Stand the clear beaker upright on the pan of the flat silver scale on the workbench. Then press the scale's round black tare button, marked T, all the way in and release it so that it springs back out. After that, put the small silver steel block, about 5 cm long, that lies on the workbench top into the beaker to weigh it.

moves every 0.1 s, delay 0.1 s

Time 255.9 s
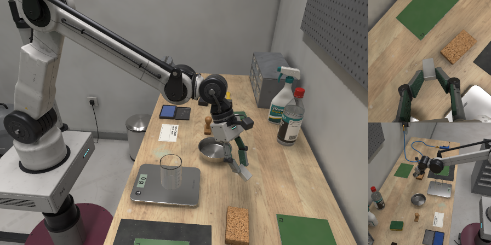C533 R537633399530591473428503431026e403532443

R425476513519508519500
R425476513520507519500
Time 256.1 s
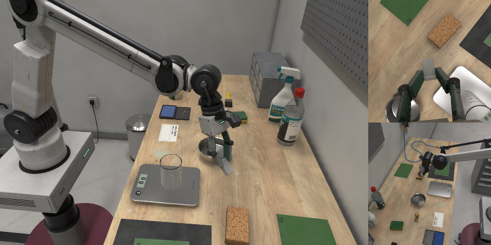C533 R527630400521596480425503434026e400530443

R426475513520507519500
R427476512520506518500
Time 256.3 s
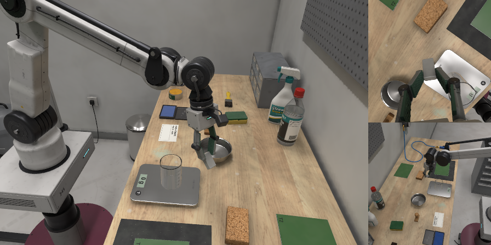C533 R512625403508599493421502438026e390527443

R435482511519505516500
R445491510516504514500
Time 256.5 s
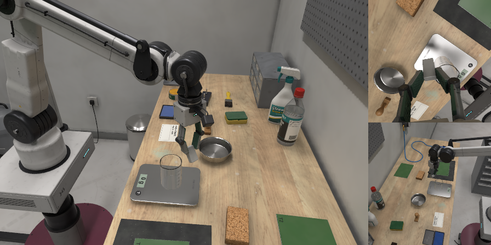C533 R500622405499600504419501441026e385526444

R464503506511503510500
R480511503
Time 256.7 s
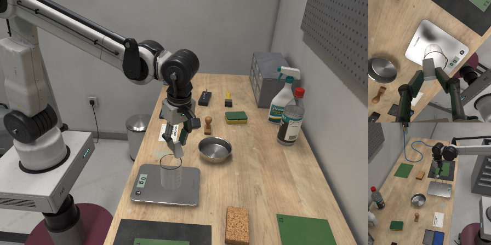C533 R492621407492599512418500443026e383525444

R492511501
R498507500501500501500
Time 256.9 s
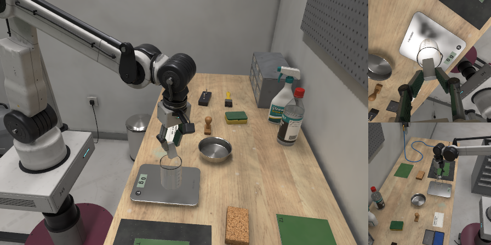C533 R490624407490599514418500443026e383525443

hold
hold
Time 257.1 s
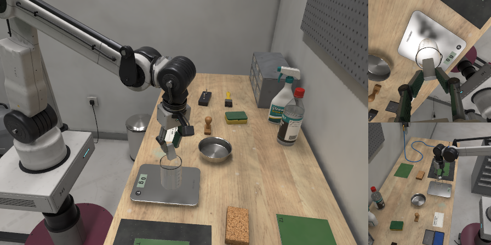C533 R490624407490599514418500443026e384525443

hold
hold
R500509500
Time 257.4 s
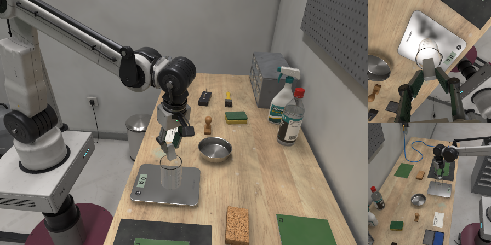C533 R490624407490599514418500443026e384525443

R500519500
R500529500
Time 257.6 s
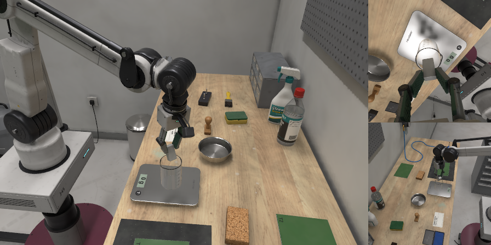C533 R490627407490599514418500443026e385526443

R500533500
R500531500
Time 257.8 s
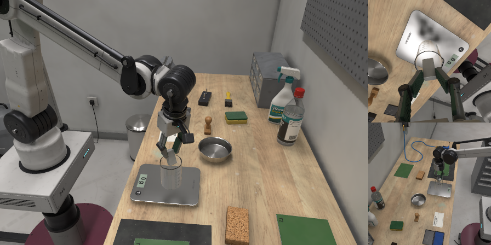C533 R490633407490599514418500443026e387526442

R500526500
R500517500
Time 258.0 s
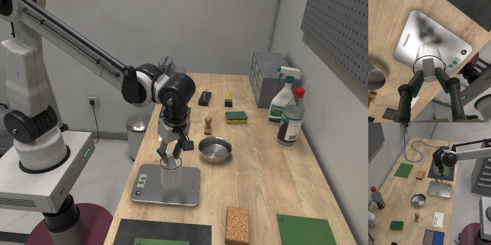C533 R490638407490599514418500443026e389527441

R500510500500500500514
R500504500500500500503
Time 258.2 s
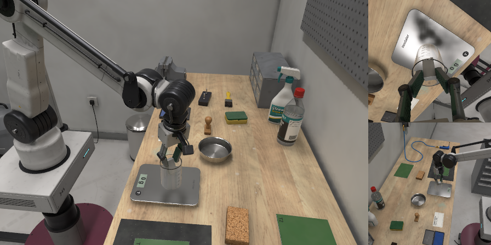C533 R490640407490599514418500443028e390527441

hold
hold
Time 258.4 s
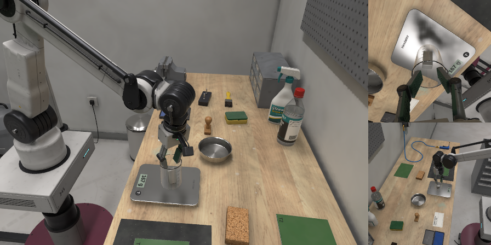C533 R490640407490599514418500443030e390527441

hold
hold
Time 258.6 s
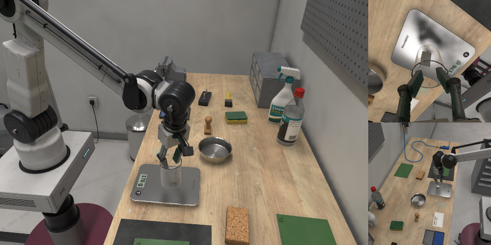C533 R490640407490599514418500443030e390527441

hold
R500492500500500500495
R500483500
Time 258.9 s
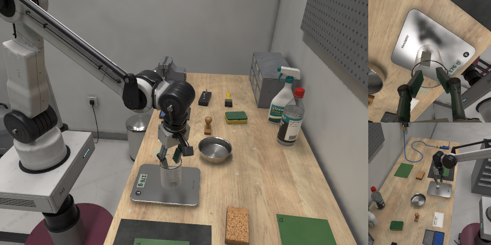C533 R490640407490599514418500443030e390527441

R499469501499500498500
R497459501498501495509
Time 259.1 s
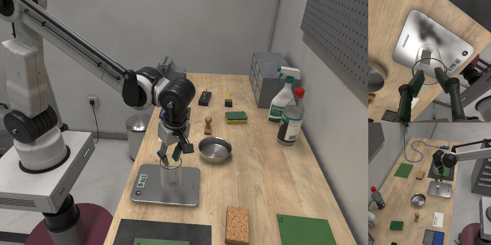C533 R490635407490599514418500443025e388526442

R493453502495501490500
R490453503493501486535
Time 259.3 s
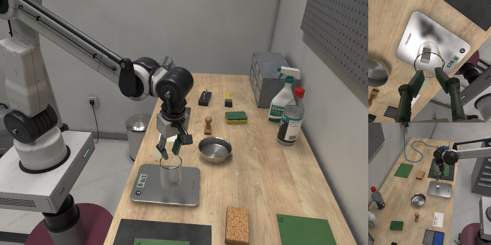C533 R489627407495599512417502444033e381525444

R489458504492501484500
R489463504492501485540
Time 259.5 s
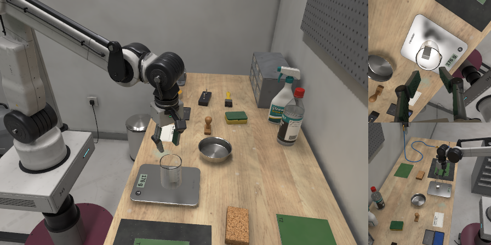C533 R488620408504600507418507444054e371523448

R492472502494500488536
R494480502496500491500
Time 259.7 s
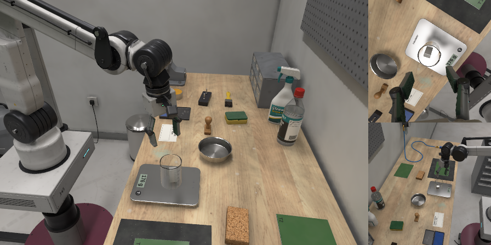C533 R486614408512599503418511444082e363522451

R497489501497500494500
hold
